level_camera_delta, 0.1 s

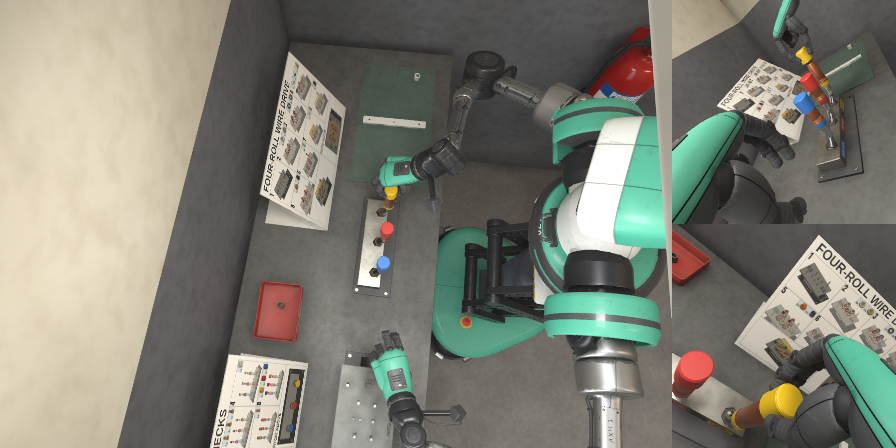R 90 1061 406, 0 100 0, -99 0 13, 22, tips 15 28 124, 24 61 125, 6 68 126, -10 43 56, -22 42 51. L 78 1073 22, -9 91 39, 20 40 -89, 37, tips 15 -21 124, 24 -73 125, 6 -73 125, -10 -41 66, -21 -40 59. Base. Camera 1281, -5 96 29, 100 5 0

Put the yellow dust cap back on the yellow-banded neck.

R500502500500500500485t503533486i497487495m499480491r500500500l500500500 L500500500500500500499t500500500m500500500r500500500l500500500 B500500500
